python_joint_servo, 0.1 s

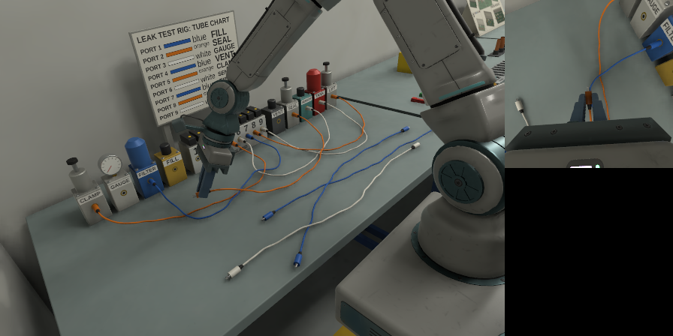R joints 15 34 42 114 -4 23 -47, 530 230 932, 15 41 -90, 93 -36 -1, 12. Torso joints 509. Base. Camera -41 506 1353, 68 -51 -52, -65 -75 -12
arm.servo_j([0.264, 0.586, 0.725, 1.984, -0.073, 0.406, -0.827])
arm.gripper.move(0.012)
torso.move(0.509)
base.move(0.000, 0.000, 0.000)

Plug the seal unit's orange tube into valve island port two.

arm.servo_j([0.216, 0.549, 0.608, 1.993, -0.044, 0.334, -0.685])
arm.gripper.move(0.000)
